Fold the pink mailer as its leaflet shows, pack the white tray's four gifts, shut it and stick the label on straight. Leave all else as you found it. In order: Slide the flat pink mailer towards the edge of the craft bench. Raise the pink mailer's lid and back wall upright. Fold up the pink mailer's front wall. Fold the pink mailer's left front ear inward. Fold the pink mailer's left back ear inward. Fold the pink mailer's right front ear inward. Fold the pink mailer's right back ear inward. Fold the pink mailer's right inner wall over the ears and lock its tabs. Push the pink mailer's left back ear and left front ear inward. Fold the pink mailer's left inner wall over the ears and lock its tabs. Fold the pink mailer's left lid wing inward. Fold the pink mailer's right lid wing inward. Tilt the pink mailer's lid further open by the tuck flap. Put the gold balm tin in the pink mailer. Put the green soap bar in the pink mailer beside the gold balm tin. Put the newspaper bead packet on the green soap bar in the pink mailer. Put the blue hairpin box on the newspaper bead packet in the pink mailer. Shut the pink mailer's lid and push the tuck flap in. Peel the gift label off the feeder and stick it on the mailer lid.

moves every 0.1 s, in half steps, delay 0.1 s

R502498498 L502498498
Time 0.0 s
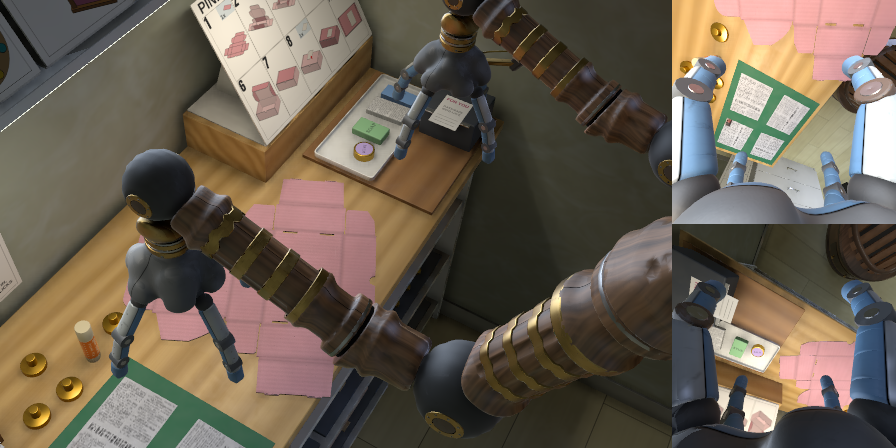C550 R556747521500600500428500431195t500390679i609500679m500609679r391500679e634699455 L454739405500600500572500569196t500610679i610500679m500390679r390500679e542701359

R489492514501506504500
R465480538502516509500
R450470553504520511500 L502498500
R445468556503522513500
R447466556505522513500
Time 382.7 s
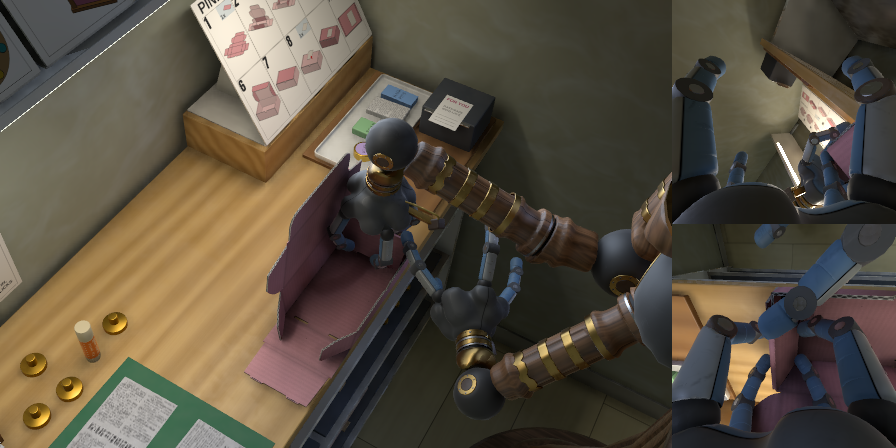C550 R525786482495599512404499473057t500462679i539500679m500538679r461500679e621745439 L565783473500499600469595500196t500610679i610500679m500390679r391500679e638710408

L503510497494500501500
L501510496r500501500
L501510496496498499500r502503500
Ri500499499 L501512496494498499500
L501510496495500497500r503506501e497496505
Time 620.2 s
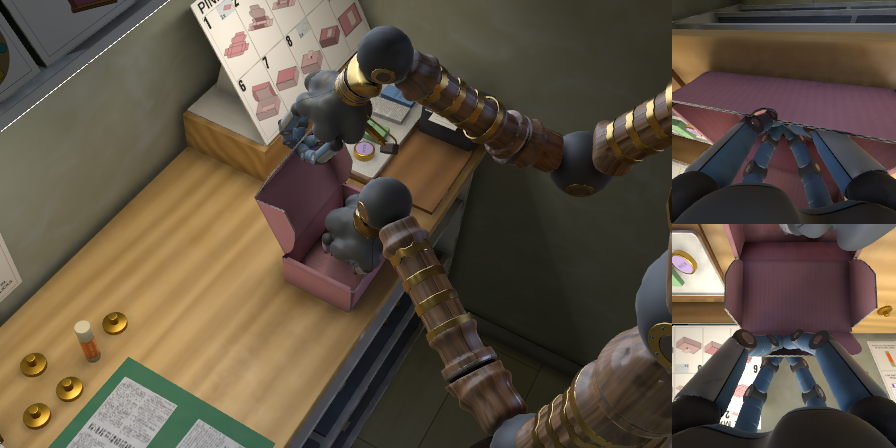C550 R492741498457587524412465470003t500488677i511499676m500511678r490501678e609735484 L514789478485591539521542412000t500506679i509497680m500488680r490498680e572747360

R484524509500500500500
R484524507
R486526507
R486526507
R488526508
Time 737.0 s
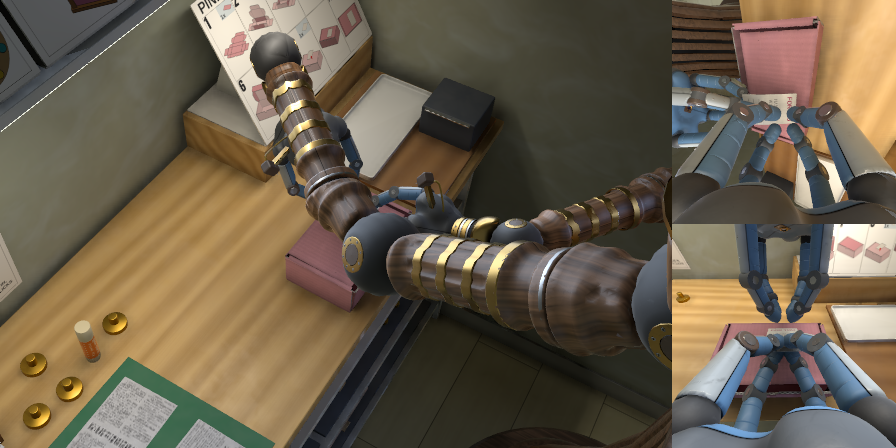C550 R521768480421537549560565546002t500488678i511500679m500511679r490499678e673737487 L506766490536591479409530472020t500519679i520500679m500480679r480500679e522704409

hold
R501504496 L503504495
R501508496500502500500 L508510491
R501506496 L513514488
R501504496 L513514488
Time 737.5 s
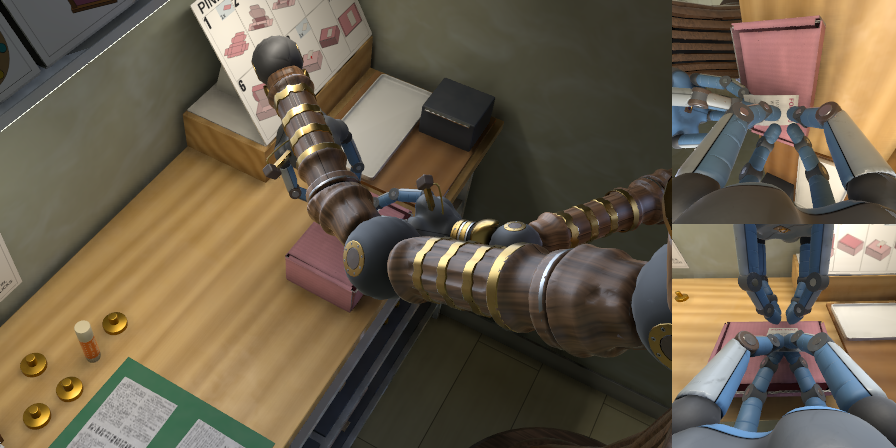C550 R521769479422537550560566546002t500488678i511500679m500511679r490500678e672738487 L507767489536591479409530472020t500519679i520500679m500480679r480500679e522705408

L510514490
R500500498 L508514491
R500500498 L505512495
R500500498 L505510497
L503508497
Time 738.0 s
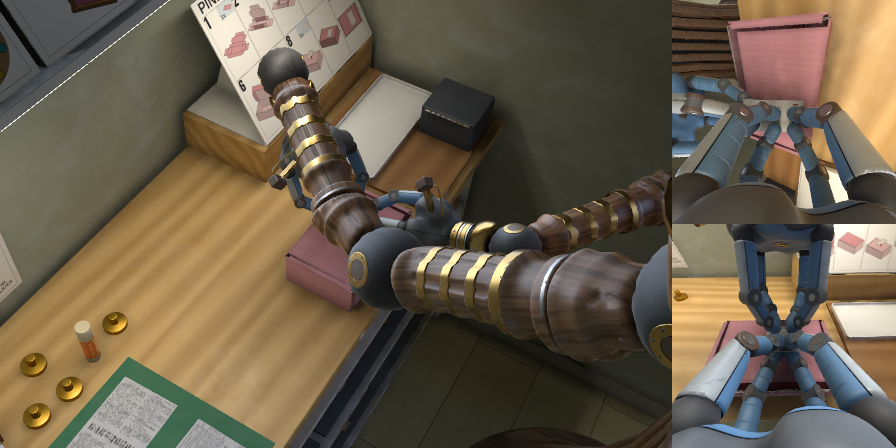C550 R521770479422537550560566546002t500488678i511500679m500511679r490499678e672738486 L509771488536591479409530472020t500519679i520500679m500480679r480500679e524708406

L503508497
hold
hold
Lt500501501
hold
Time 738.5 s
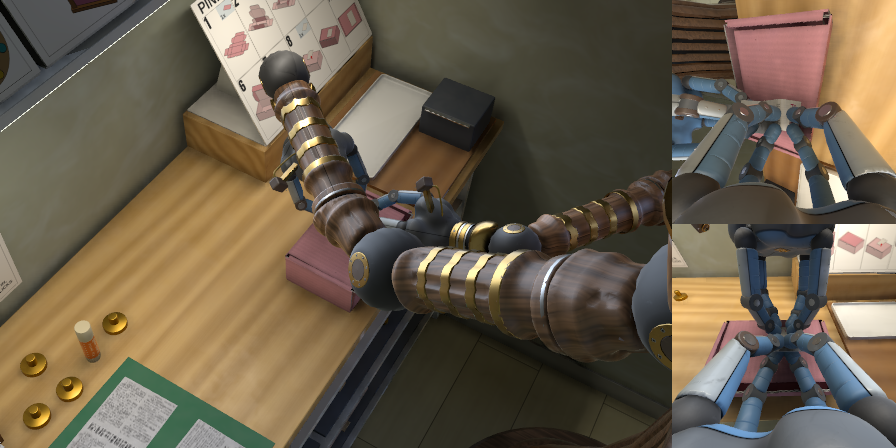C550 R521770479422537550560565546002t500488678i512500679m500511679r490500678e672738486 L509773488536591479409529472019t500519678i520500679m500480679r481500679e524708406

Rt500504499i494502497m500493496r509499495 Lt500502501
Rt500501499i498501499m500497498r503500498 L501502496
R500496498t500499500i501500500m500501500r499500500 L501504496
R500494498i501500500m500501500r499500500
R501494496t500498500i502500500m501502500r498500500 Lt500503502
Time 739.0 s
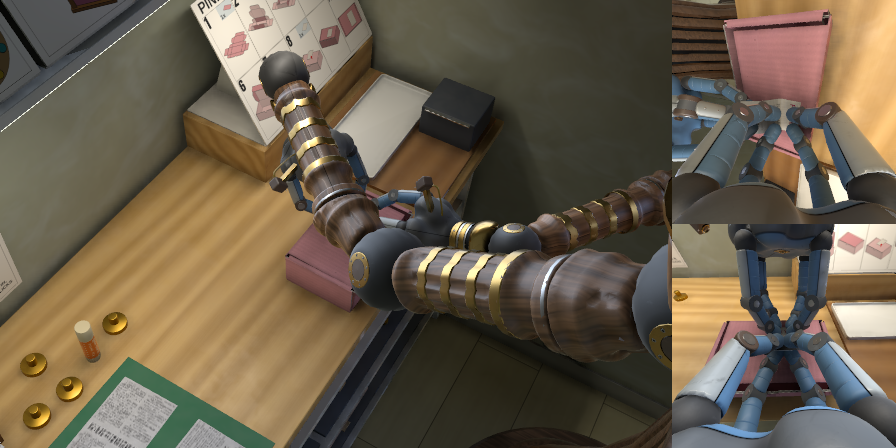C550 R521770480422537550560566546005t500487679i513500679m500512679r488500679e672738486 L509773488536591479409529472019t500518678i520500679m500480679r481499679e524708406

Rt500498499i502500499m501502499r498500499
Rt500494499i506500499m501506499r494499499 Lt500504502r499501500
R508494491t500495500i506500500m501507500r492499500
R517490485m501507500r492499500
R526486483m500503501 Lt500505502r498501501
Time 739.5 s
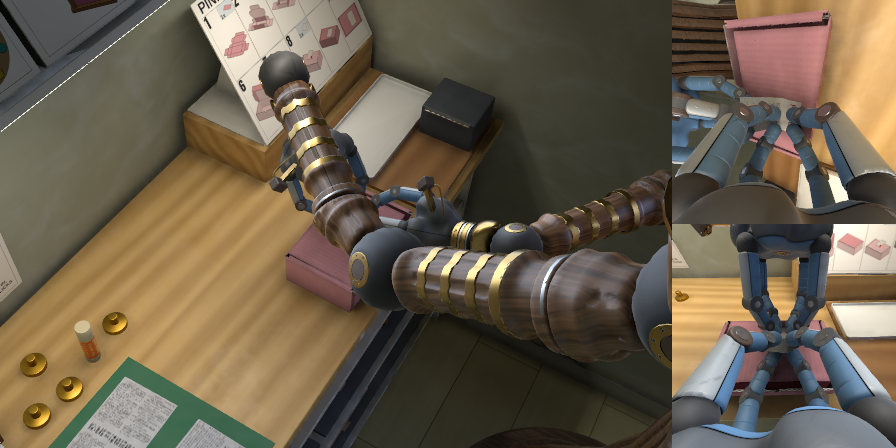C550 R522769479422537550560565546018t500481678i518500678m500519678r478500680e672738486 L509773487536591478408529472018t500518678i520500679m500480679r481500678e524708406

R528486483 Lr499500500
R517492489m500499500
Rr501500500
hold
Rr502500500
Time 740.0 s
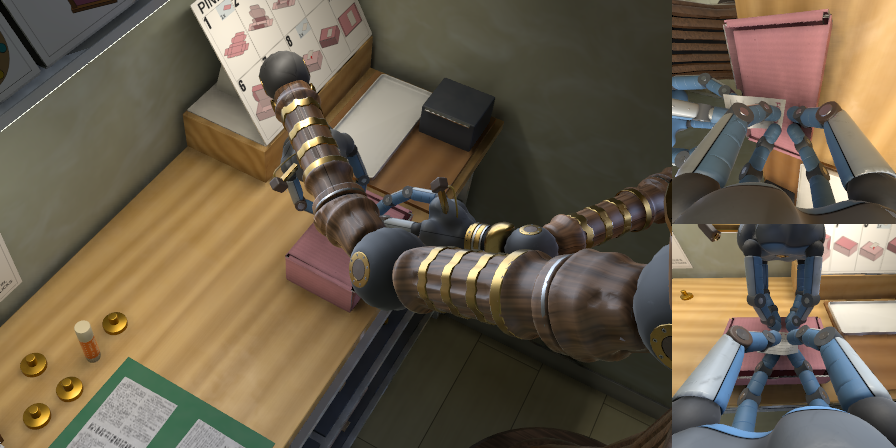C550 R527767476422537550560566546020t500481678i520500679m500520679r478500678e675736488 L509773488536591479408529472020t500520679i520500679m500480679r480500678e524708406

R501498496 Lr501500500
Rr502500500
L500494498
L498484498t500504502
R500496500 L494474501t500502501
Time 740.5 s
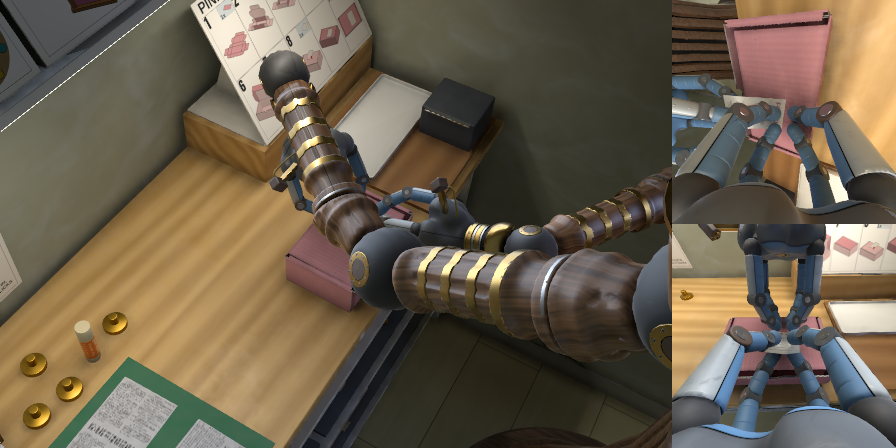C550 R527767476422537550560566546020t500481678i520500679m500520679r480500678e675736488 L509772488536591479408529472022t500522680i520500679m500480679r481500678e524708406

R500492502r501500501 L489470502t500498499
R499492504500498500500 L489470506t500497499
R497492505500496500500 L489476506
R494492507 L493486503
R492494509500498500500e494496509 L498494500
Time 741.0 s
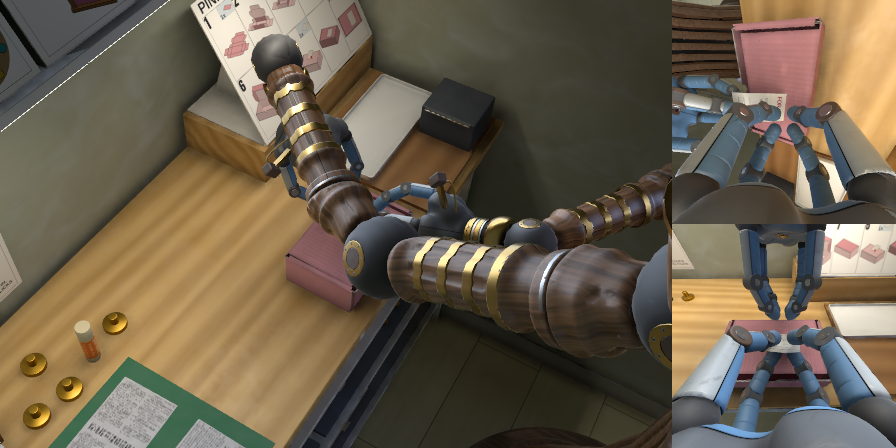C550 R526765478421537549560566547020t500481678i520500679m500520679r481500679e676736489 L506766489536591479409530472021t500520679i520500679m500480679r481500678e522705408

hold
hold
Rr500500499
Rr499500499
hold
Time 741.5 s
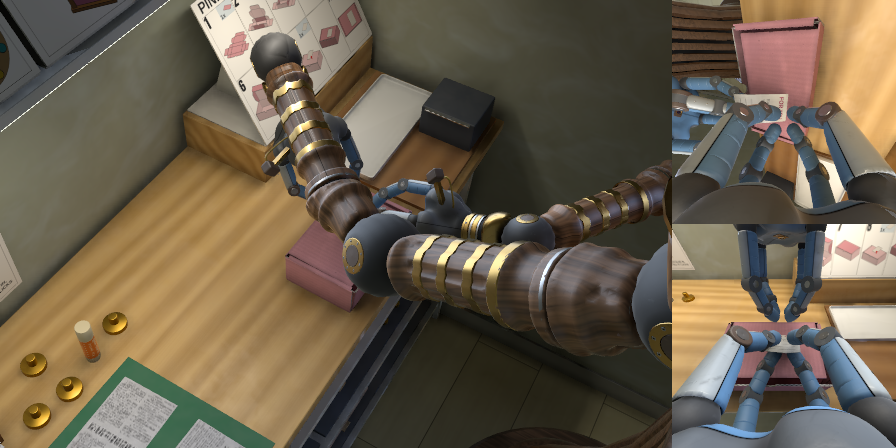C550 R525765479421537548559566547020t500481678i520500679m500520679r481500679e675735490 L506765490536591479409530472020t500520679i520500679m500480679r481500678e522704408

hold
hold
R498502502500498500500
R497506503500494500500
R497508503500494500500
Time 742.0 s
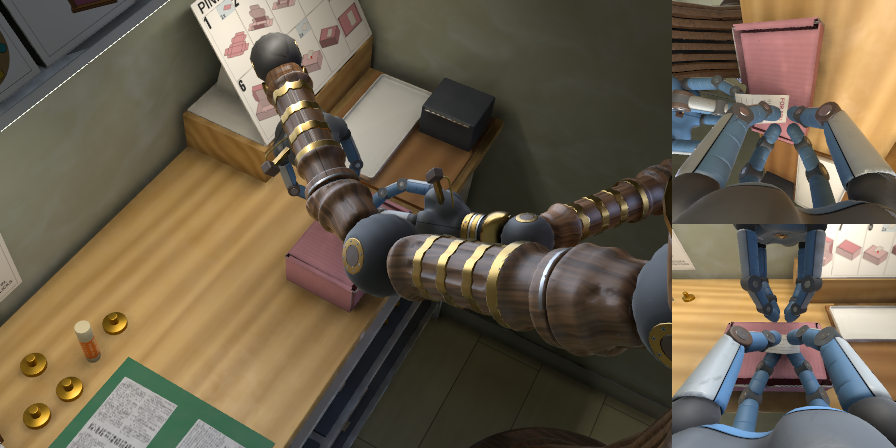C550 R524765479420537547559566547020t500481678i520500679m500520679r480500678e675735490 L506766490536591479409530472020t500520679i520500679m500480679r481500678e522704408

R495508503500494500500
R495508503500494500500r500500501
R498506502500494500500
R500504502502496500500
R500500500
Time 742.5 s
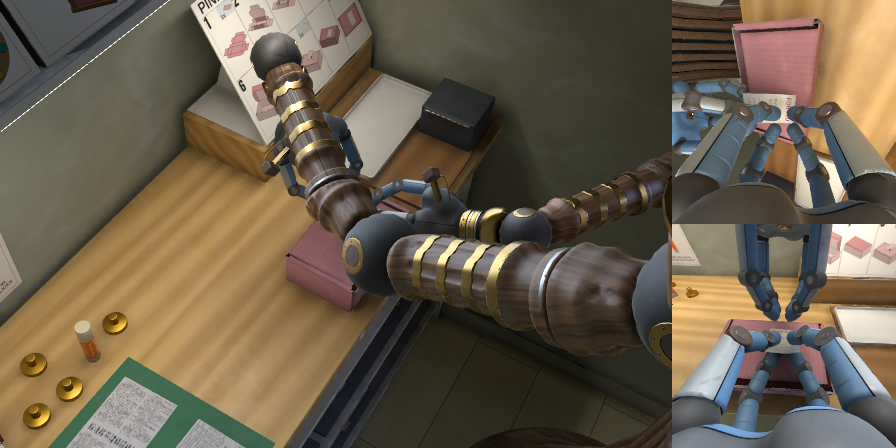C550 R523768481418537543556566551020t500481678i520500679m500520679r480500679e676733493 L506766490536591479409530472020t500520679i520500679m500480679r481500678e522704408

hold
hold
R500498498500498500500
R500500498500496500500
R500500498500494500500
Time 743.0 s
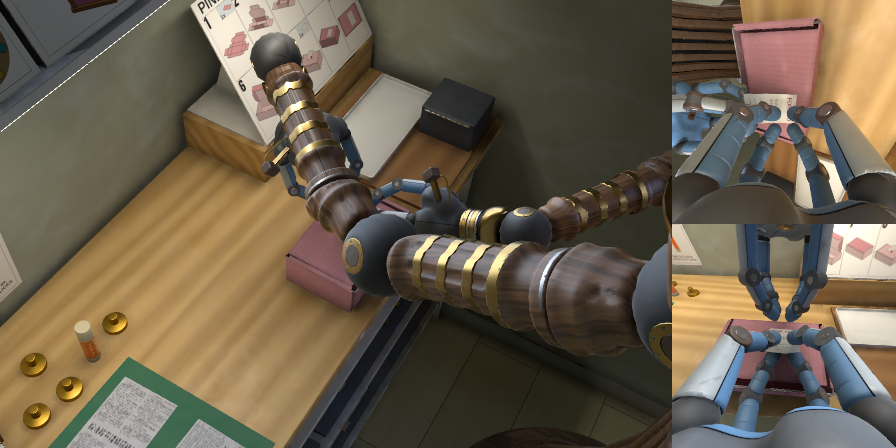C550 R523768481417537542555565552020t500481678i520500679m500520679r480500679e676733494 L506766490536591479409530472020t500520679i520500679m500480679r481500678e522704408

R498500500500494500500r500501499
R498500500500494500500
R500502500500494500500
hold
hold
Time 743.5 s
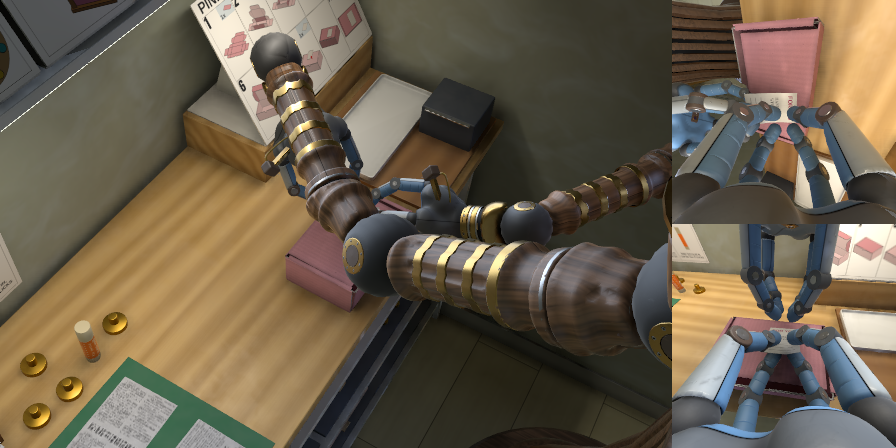C550 R523768481415537537553565554020t500481678i520500679m500520679r480501678e677731497 L506766490536591479409530472020t500520679i520500679m500480679r481500678e522704408

Rr500499500
hold
hold
R501498496500504500500
R501498494500506500500
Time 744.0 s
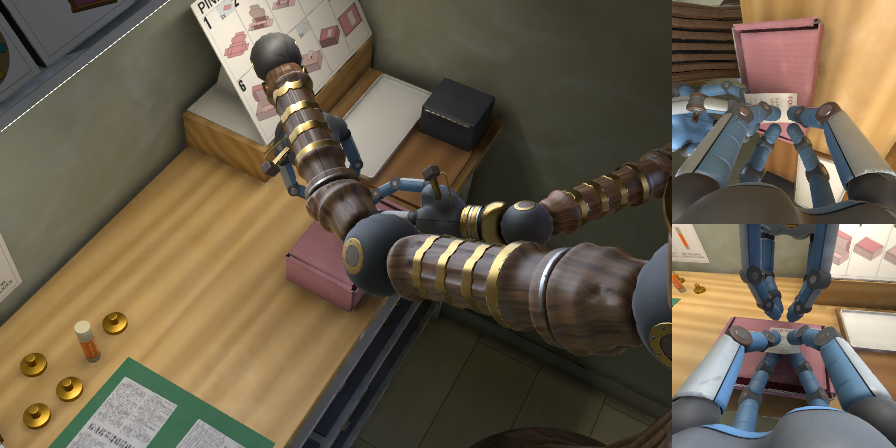C550 R523768481415537537552565554020t500481678i520500679m500520679r480500678e678731497 L506766490536591479409530472020t500520679i520500679m500480679r481500678e522704408

hold
R501498496500502500500r500500501
hold
hold
hold
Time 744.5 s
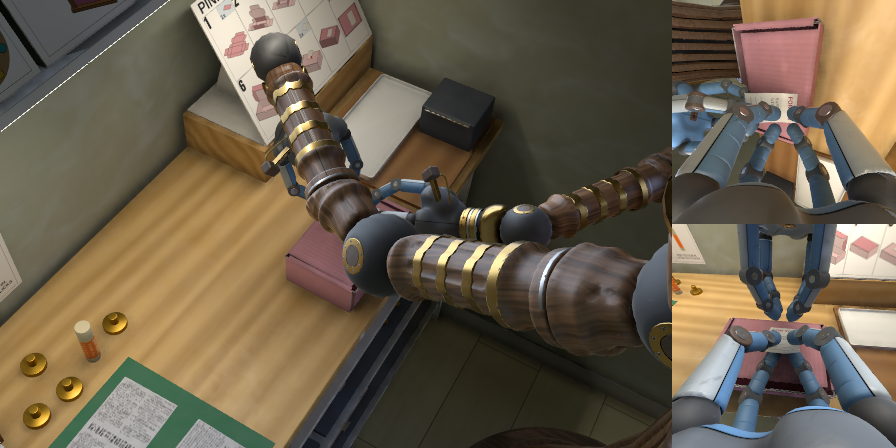C550 R523768481416537540554566553020t500481678i520500679m500520679r480500679e677732495 L506766490536591479409530472020t500520679i520500679m500480679r481500678e522704408

L506506493500500498500
L511516488499500496500
L513522486497500495500
L511520486497500495500
L508518490
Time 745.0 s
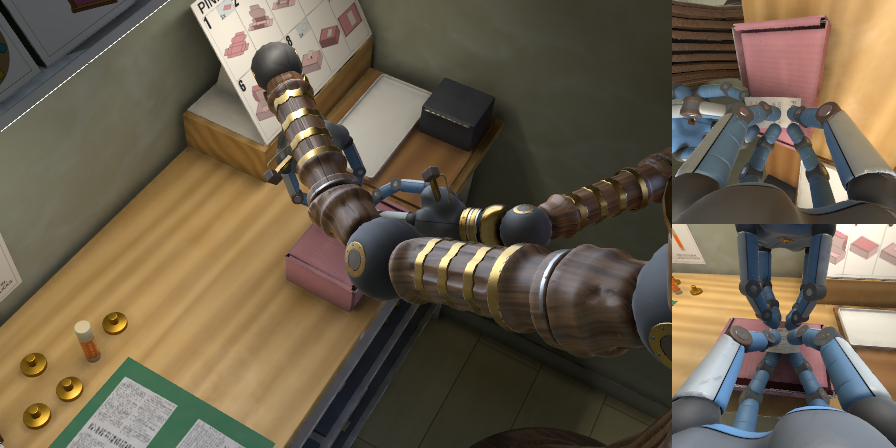C550 R523768481416537540554566553020t500481678i520500679m500520679r480500679e677732495 L508769488538589477409532472020t500520679i520500679m500480679r481500678e523705408

Rr501500499 L506516493498500498500
L505512497
L502510498
L500508498
L500508498
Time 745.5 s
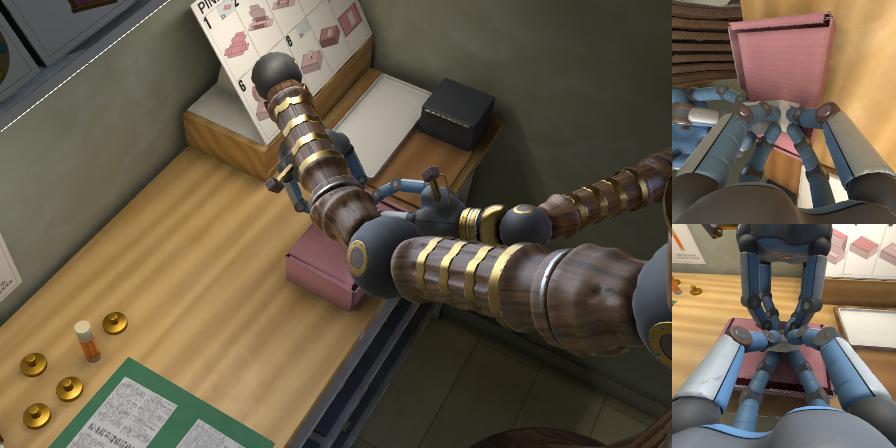C550 R523768481416537540554566553020t500481678i520500679m500520679r480500679e677732495 L509773487540588476410533472018t500517678i520500679m500480679r481500678e523705408

Lt500503501r499500501
Lt500505502r498501501
Lt500506503
Lr497502502
Lt500507504r496502502
Lt500508504
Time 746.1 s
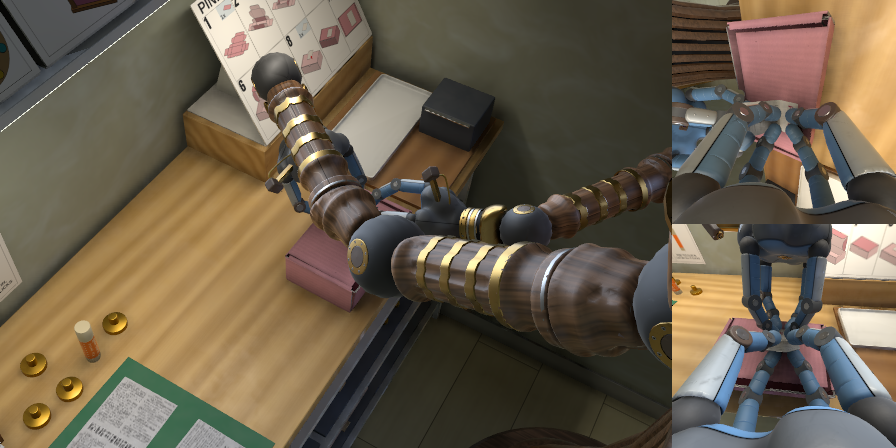C550 R523768481416537540554566553020t500481678i520500679m500520679r480500679e677732495 L509773487540589476410533472017t500516677i520500679m500480679r482499678e523705409

L503506497
Lt500509504r495502502
hold
Rr502499499 Lt500510505r495502503
L503504497t500510505r495502503
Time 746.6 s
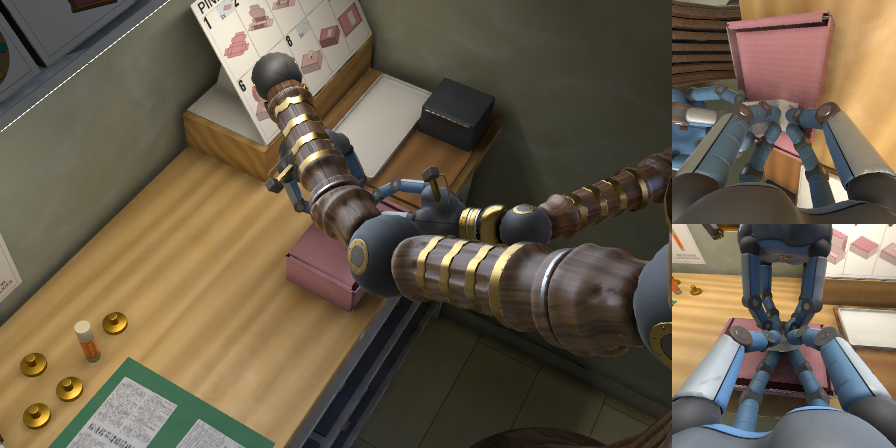C550 R523768481416537540554566553020t500481678i520500679m500520679r480501679e677732495 L509773487540589476410533472017t500517677i520500679m500480679r482500678e523705409

L503498497t500511505r494501503
Rr499500500 L501490496
L499486496
L499482496t500499501i498500500m500503500r503500500
L498484498497500493500t500490498i495500500m500505500r508499499
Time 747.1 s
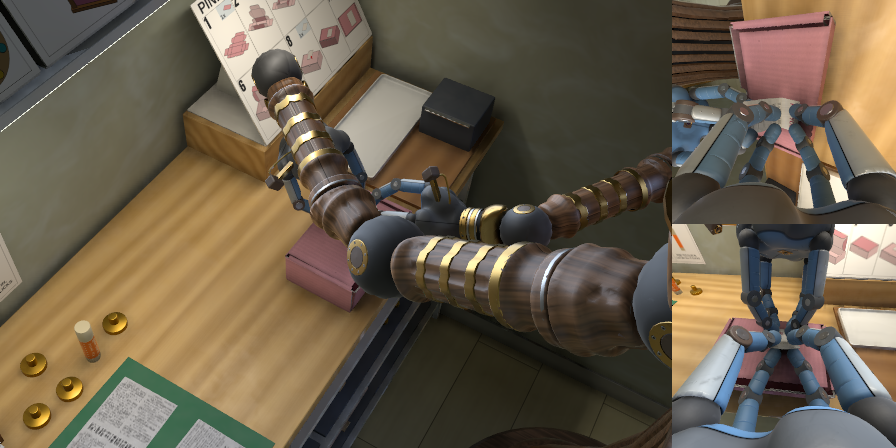C550 R523768481416537540554566553020t500481678i520500679m500520679r480500678e677732495 L509771487540589476410533472026t500526682i520500679m500480679r477501681e523705409

L496488499492500488500t500488497m500506500r509499498
L498494500493500486500t500490498i495500500m500506500r509499499
L502496498494500489500t500493499i495500500m500506500r507500499
L501498496495500493500t500494499i495500500m500506499r506500499
Lt500494500i494500500m500507499r507500499
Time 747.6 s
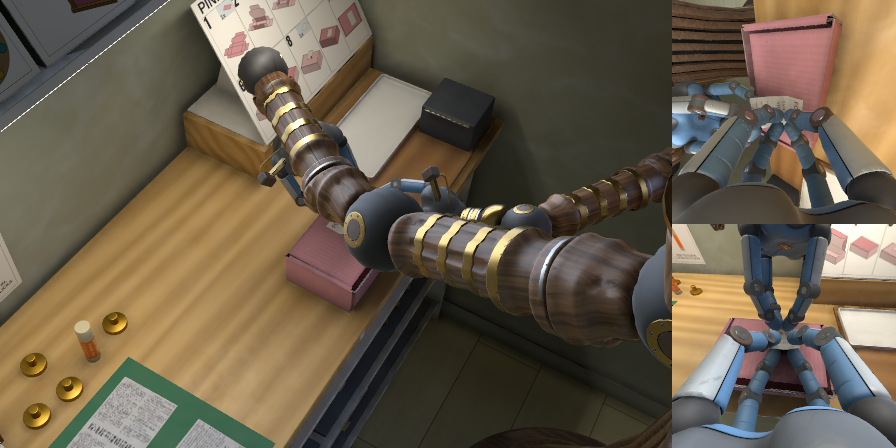C550 R523768481416537540554566552020t500481678i520500679m500520679r480500679e677732495 L509769488548583471413540470006t500512679i514500679m500487680r487500680e522697415

Lt500494499i493500499r507500499
Lt500494497i492500496m500509496r509500496
Lt500484490i477500486m500523486r523500486
Lt500476484i466500476m500535475r535500475
L505502495t500474483i463500473m500538472r538500472
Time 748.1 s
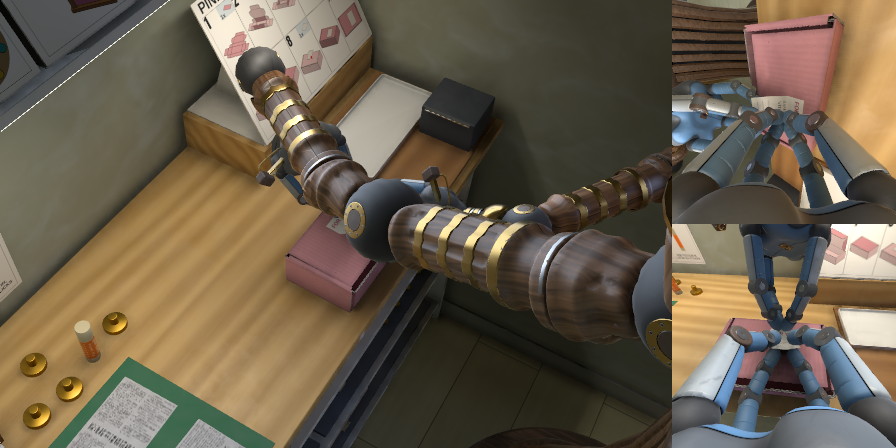C550 R523768481416537540554566553020t500481678i520500679m500520679r480500679e677732495 L508769487549582471414540469000t500509680i511500680m500490680r489500681e522696416

L509510494
L510516492
L508516491t500475483
L506514493
L503510495
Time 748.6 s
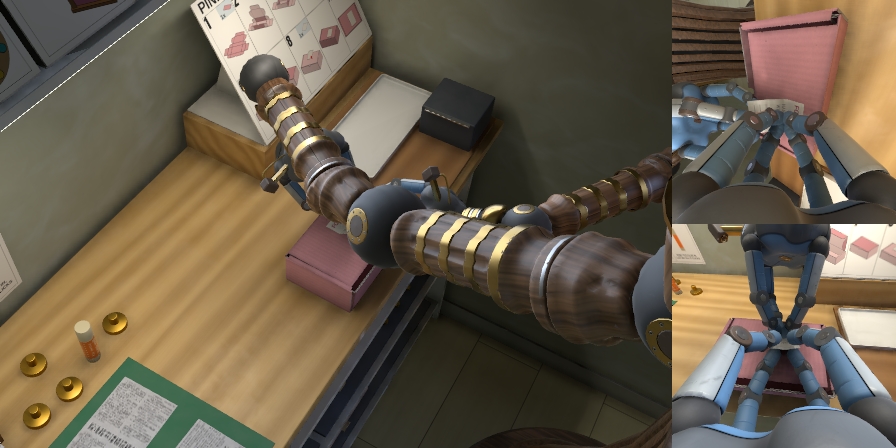C550 R523768481416537540554566553020t500481678i520500679m500520679r480500679e677732495 L510773487549582471414540469000t500508679i510500680m500491680r490500680e523698415

L501508496
L503510497
L503510497
hold
hold
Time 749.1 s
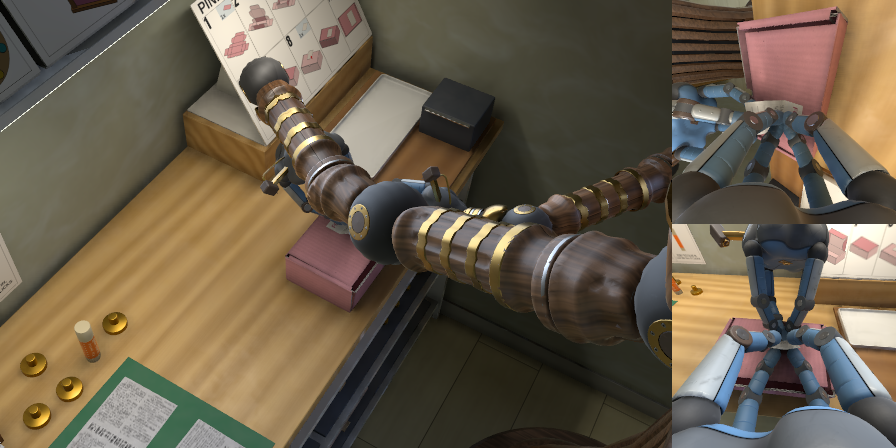C550 R523768481416537540554566553020t500481678i520500679m500520679r480500679e677732495 L510774487549582471414541469000t500508679i510499680m500490680r491499680e523697416

hold
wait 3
R503500497
R505500495
R507500495
R505500495
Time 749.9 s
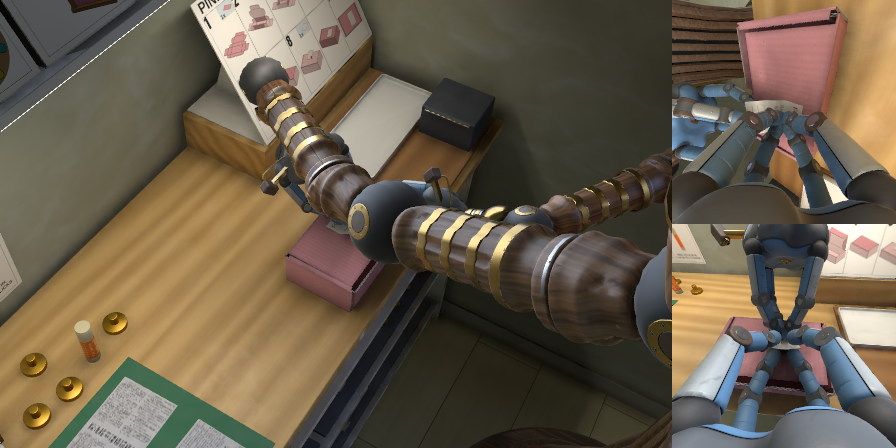C550 R524768480416537540554566552020t500481678i520500679m500520679r480500679e677732495 L510774487549582471414541469000t500508679i510499680m500490680r491499680e523697416

R503500495
R503500497
hold
hold
hold
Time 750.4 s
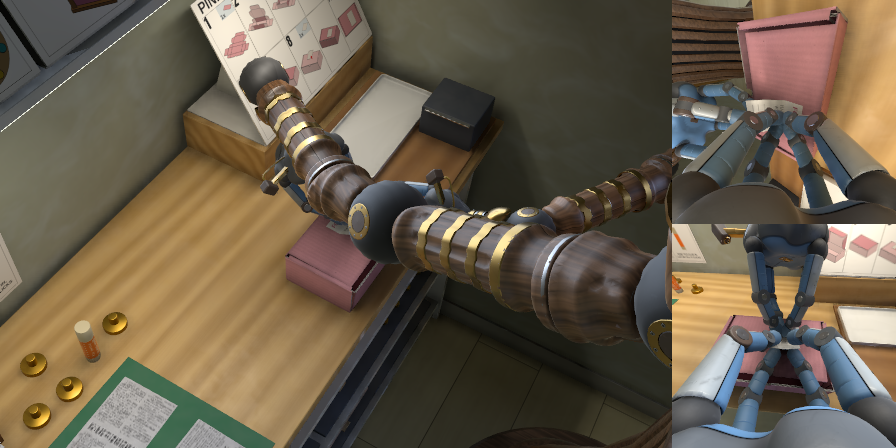C550 R524769480416537540554566553020t500481678i520500679m500520679r480500679e678732495 L510774487549582471414541469000t500508679i510499680m500490680r491499680e523697416

R503498497
R505498495
R506498493
R508498493
R508498493
R507498495
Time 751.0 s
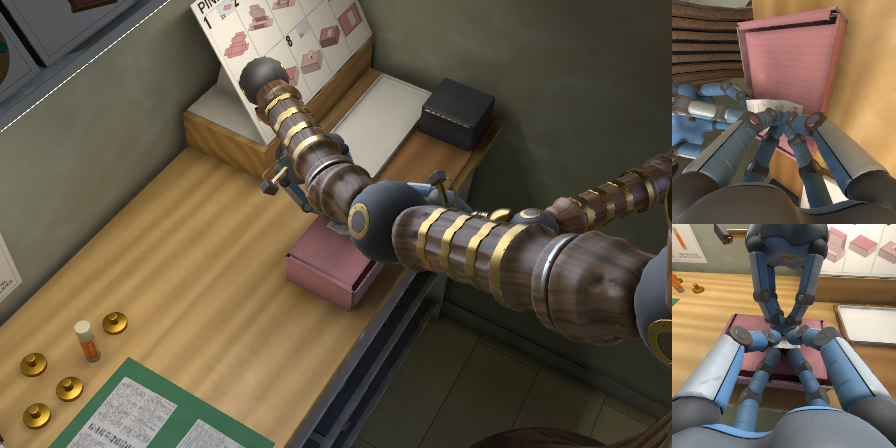C550 R526768479416537540554566553020t500481678i520500679m500520679r480500679e679731496 L510774487549582471414541469000t500508679i510499680m500490680r491499680e523697416

R505498495
R506498493
R505498495
hold
hold
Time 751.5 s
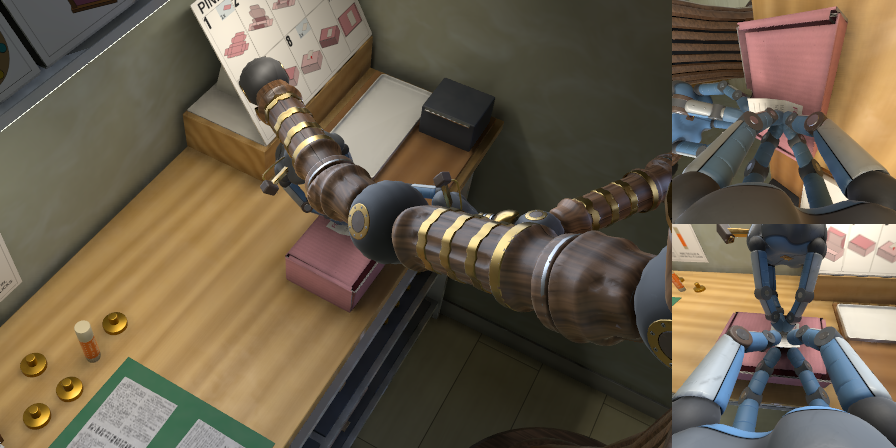C550 R527768478416537540554566553020t500481678i520500679m500520679r480500679e680731496 L510774487549582471414541469000t500508679i510499680m500490680r491499680e523697416

hold
R517494487500506500500
R534488476500512498500
R542482476499516496500
R543480482499516496500t500496500i503500500m500503500r497500500
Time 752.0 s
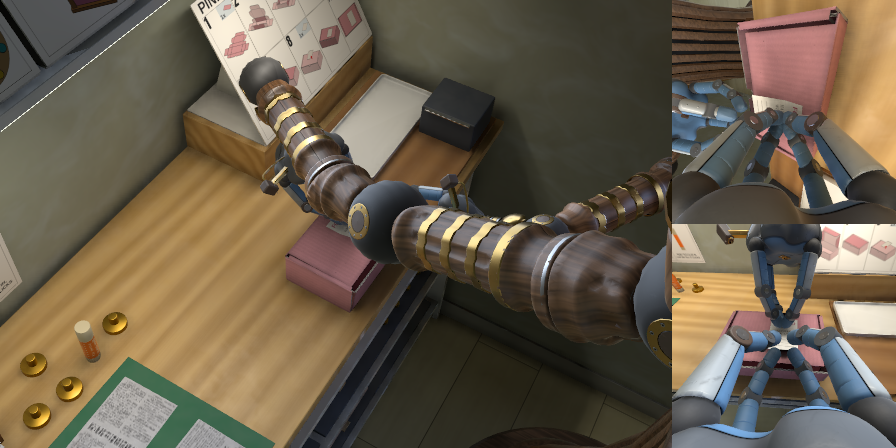C550 R531767476418538543557565550020t500481678i520500679m500520679r480500679e681731494 L510774487549582471414541469000t500508679i510499680m501490680r491499680e523697416

R542476493499516496500t500491500i509500500m500509500r491500500
R541474499497518493500t500486500i514500500m500514500r486500500
R538476502495520493500t500483500i517500500m500517500r483500500
R538476506493520492500t500483501i519500501m500518501r482500501
R539474508494520491500t500483501i519500501m500518501r482500501
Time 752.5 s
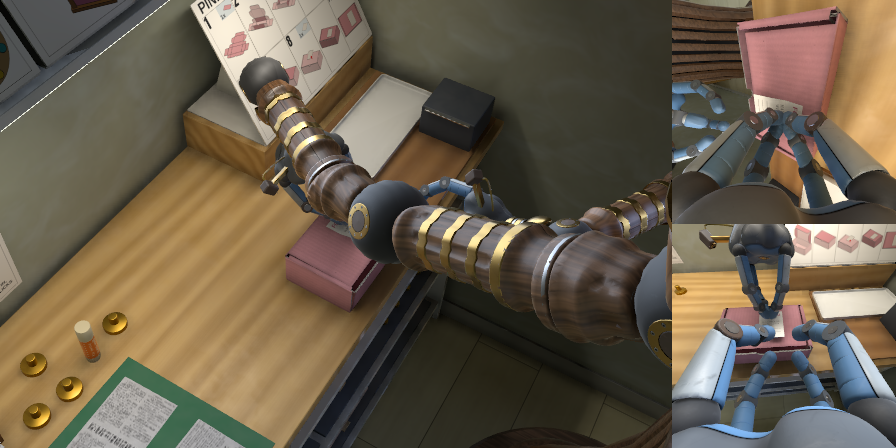C550 R543761475428543554567564538047t500466678i532500678m500533678r467500678e684732490 L510774487549582471414541469000t500508679i510499680m501490680r491499680e523697416

R540470513494520491500t500485500i517500500m500517500r483500500e501506488
R540470515493520492500r489500500
R535472518495518493500
R522484511497512493500
R508494502
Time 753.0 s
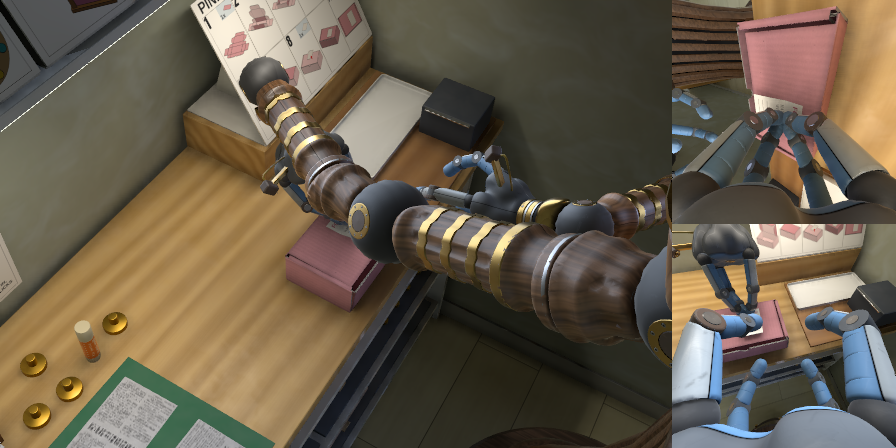C550 R554754479441552562576561522089t500446679i554500679m500554679r446500679e685733486 L510774487549582471414541469000t500508679i510499680m501490680r491499680e523696416

hold
hold
hold
hold
R500500500
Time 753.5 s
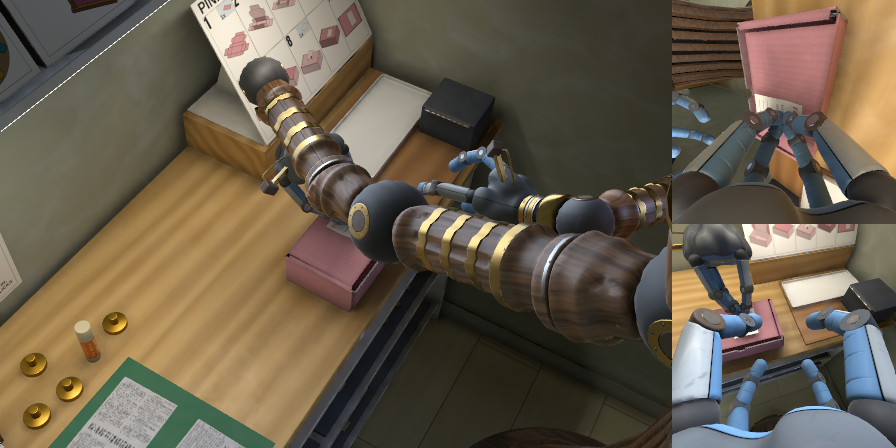C550 R555753480443553563578560520090t500446679i555500679m500555679r446500679e685734485 L510774487549582471414541469000t500508679i510499680m501490680r491499680e523696416

hold
hold
hold
L503500497
L503490495502498502500t500476484i465501474m499537473r535501474
L503482495505498507500t500485489i475501482m500525481r525501482e486522470
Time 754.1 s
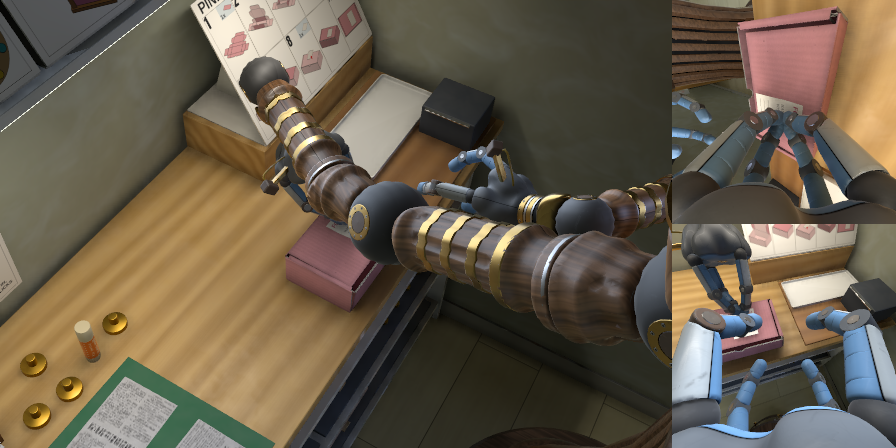C550 R555753480443553563578560520090t500446679i555500679m500555679r446500679e685734486 L510773487549582471414540469000t500508679i510499680m500490680r490499680e523697416

L510478492506500509500t500503496i497501493m500500495r500501495e480526459
L519480486508500512500t500513500i513500498m500487498r487501498e488536452
L526486481509500514500t500514500i514500500m500484500r486500499e495542448
L526494481508500512500t500512502m500488502e499536455
L524504483506500509500e503530468
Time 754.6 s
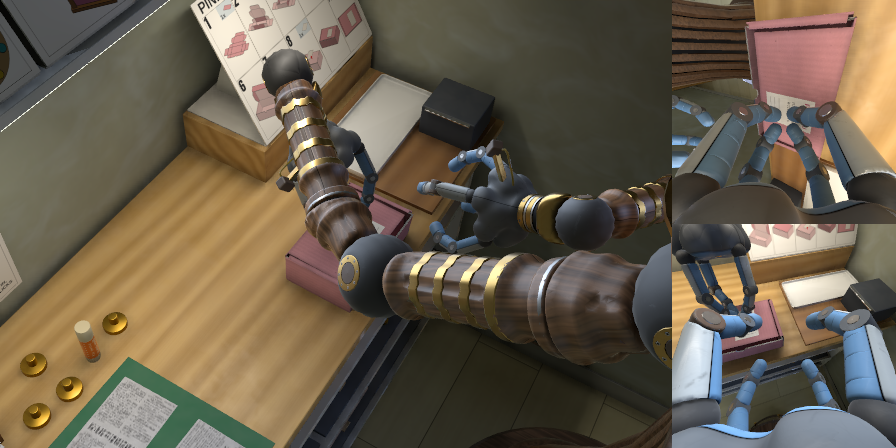C550 R555753480443553563578560520090t500446679i555500679m500555679r446500679e685734486 L514769484538589477409531472023t500521678i521500678m500479678r479500678e520708403

L515512489e502514482
L507516495m500499500e497500497
L503516497e492494500
L501514496e492494500
L500508498e496494501
